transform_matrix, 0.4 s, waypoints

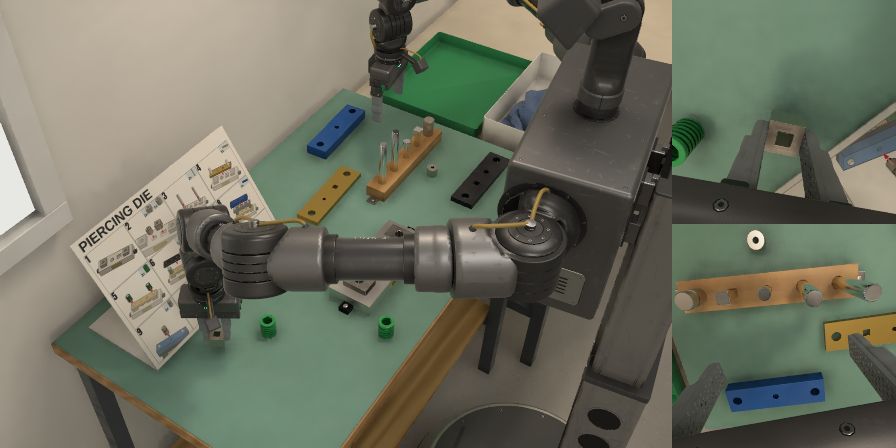R 536 -342 1040, 0 0 -100, 0 100 0, 110. L 607 311 897, 1 0 -100, 90 43 0, 29. Base. Camera -41 1043 2119, 33 -63 -70, -89 -45 -2
right matrix: -1.000 0.000 -0.001 0.536 0.000 1.000 0.000 -0.342 0.001 0.000 -1.000 1.040; gripper: 0.110
left matrix: -0.429 0.903 0.007 0.607 0.903 0.429 -0.002 0.311 -0.005 0.005 -1.000 0.897; gripper: 0.029
base: 0.000 0.000 0.000

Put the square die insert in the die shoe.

right matrix: -1.000 0.000 -0.001 0.535 0.000 1.000 0.000 -0.342 0.001 0.000 -1.000 1.040
left matrix: -0.404 0.915 -0.004 0.539 0.915 0.404 -0.003 0.190 -0.001 -0.005 -1.000 0.952; gripper: 0.019
